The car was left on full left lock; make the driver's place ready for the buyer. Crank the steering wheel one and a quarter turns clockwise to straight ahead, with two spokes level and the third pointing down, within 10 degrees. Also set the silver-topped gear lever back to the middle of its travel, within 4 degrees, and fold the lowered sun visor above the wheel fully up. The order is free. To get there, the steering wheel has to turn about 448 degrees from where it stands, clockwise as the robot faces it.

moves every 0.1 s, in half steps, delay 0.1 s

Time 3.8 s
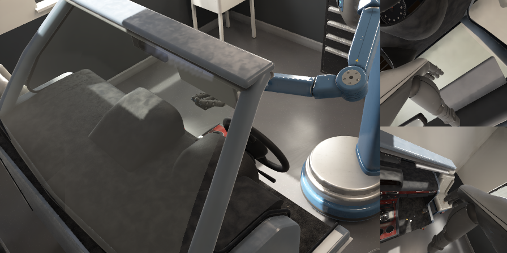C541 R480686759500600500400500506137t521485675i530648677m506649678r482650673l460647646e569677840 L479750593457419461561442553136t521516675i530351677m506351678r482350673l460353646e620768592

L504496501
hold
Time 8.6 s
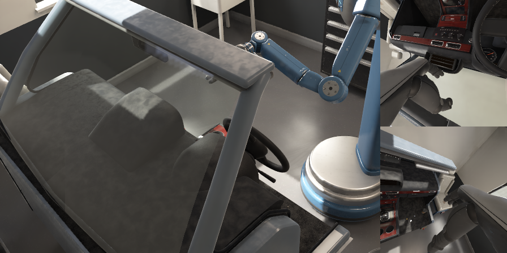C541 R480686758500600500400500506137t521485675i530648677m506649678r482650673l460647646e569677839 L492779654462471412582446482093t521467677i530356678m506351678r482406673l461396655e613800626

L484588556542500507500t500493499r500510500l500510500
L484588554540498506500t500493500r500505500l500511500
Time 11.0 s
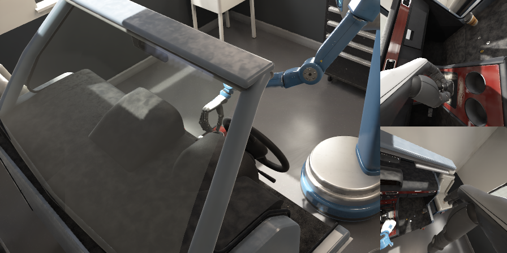C541 R480686759500600500400500506137t521485675i530648677m506649678r482650673l460647646e569677839 L471899694498586449600499494031t521449677i530398678m506396678r482414673l461415655e604813684

Li500511500m500510500
Li500511500m500510500
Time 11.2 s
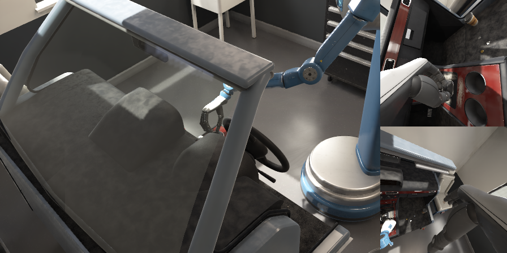C541 R480686759500600500400500506137t521485675i530648677m506649678r482650673l460647646e569677839 L471900694498586450600499494022t521449677i530407678m506405678r482417673l461415655e604813684

Li500510500m500511500
Li500505500m500506500
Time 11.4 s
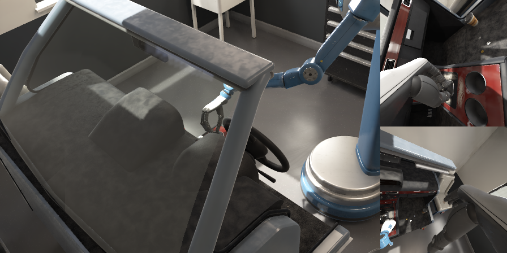C541 R480686759500600500400500506137t521485675i530648677m506649678r482650673l460647646e569677839 L471900694498586450600499494015t521448677i530414678m506411678r482418673l461415655e604813684

L501496498i500504500m500506500
Lt501491498i500505499m500502499
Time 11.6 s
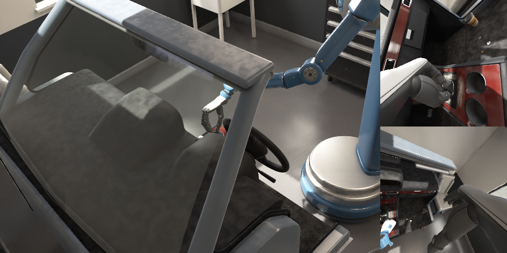C541 R480686759500600500400500506137t521485675i530648677m506649678r482650673l460647646e569677839 L471900693497586450600499494011t521448677i530417678m506416678r482418673l461415655e604813684

Lt502482494i500509497m500504498
L503496499t500502500i500499500m500501500
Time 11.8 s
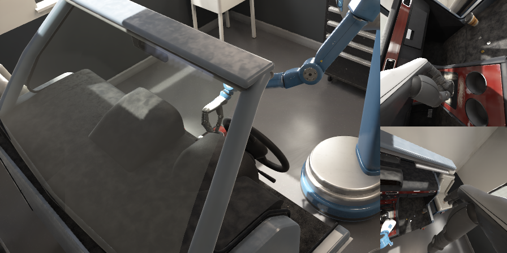C541 R480686759500600500400500506137t521485675i530648677m506649678r482650673l460647646e569677839 L471900693497586450600499494007t522447676i530419678m506418678r482418673l461415655e604813684

Lt499508502i500497501
Li500497501
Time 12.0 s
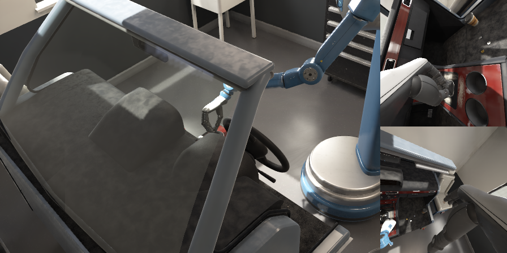C541 R480686759500600500400500506137t521485675i530648677m506649678r482650673l460647646e569677839 L470900693497586450600499494000t522439674i530422677m506419677r482418673l461415655e604813684

L498498495
L490502488
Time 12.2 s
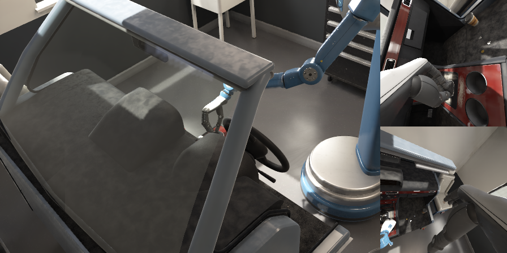C541 R480686759500600500400500506137t521485675i530648677m506649678r482650673l460647646e569677839 L470900693497586450600499494007t521447676i530419678m506419678r482418673l461415655e604813684

L482504479
L476504472501500503500
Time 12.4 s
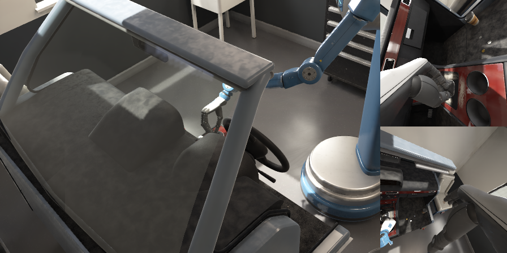C541 R480686759500600500400500506137t521485675i530648677m506649678r482650673l460647646e569677839 L469900691498586450600499494008t521448677i530419678m506419678r482418673l461415655e602812684

L476502472
L479500475
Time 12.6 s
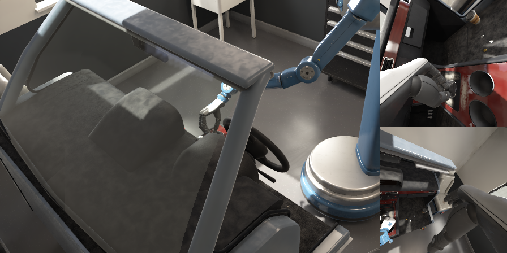C541 R480686759500600500400500506137t521485675i530648677m506649678r482650673l460647646e569677839 L467901689497586450600500494008t521448677i530419678m506419678r482418673l461415655e600810684

L482494480
L484494481
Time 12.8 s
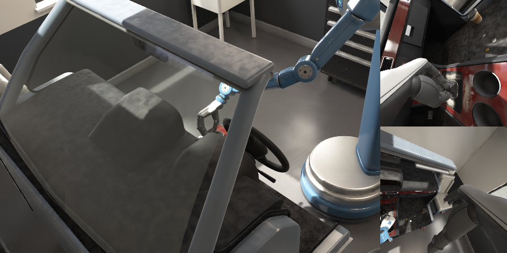C541 R480686759500600500400500506137t521485675i530648677m506649678r482650673l460647646e569677839 L464901686497587450600500494008t521448677i530419678m506419678r482418673l461415655e597808683

L483492483
L484494479
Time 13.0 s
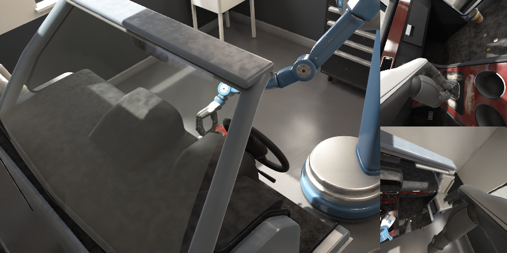C541 R480686759500600500400500506137t521485675i530648677m506649678r482650673l460647646e569677839 L461901685497587450600500494008t521448677i530419678m506419678r483423671l461415655e595807684

L486496480r499494502
L489498483r499493502
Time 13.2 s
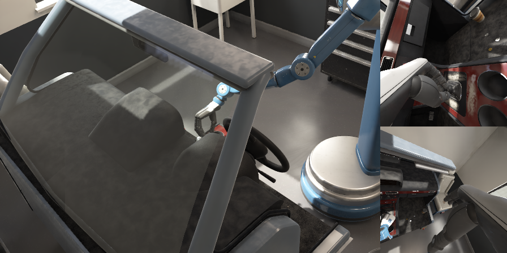C541 R480686759500600500400500506137t521485675i530648677m506649678r482650673l460647646e569676839 L459901683497586450600501494008t521448677i530419678m506419678r483422671l461415655e593805684

Lr499494502
L501496496r500498500
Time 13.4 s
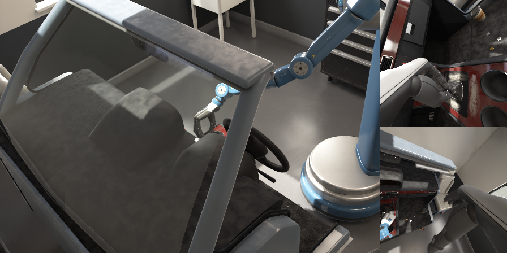C541 R480686759500600500400500506137t521485675i530648677m506649678r482650673l460647646e569677839 L458901681497586450600500494008t521448677i530419678m506419678r482417673l461415655e591804684

Lr500501500
Lr500502499
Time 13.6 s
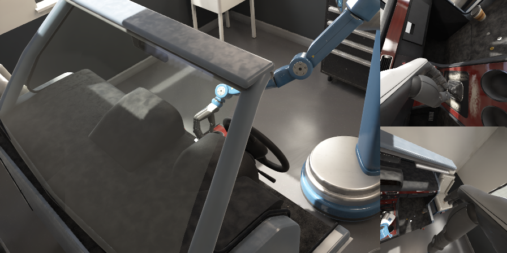C541 R479686758500600500400500506137t521485675i530648677m506649678r482650673l460647646e569677839 L458901681497587450600500494008t521448677i530419678m506419678r482416673l461415655e591803684

hold
L504494501
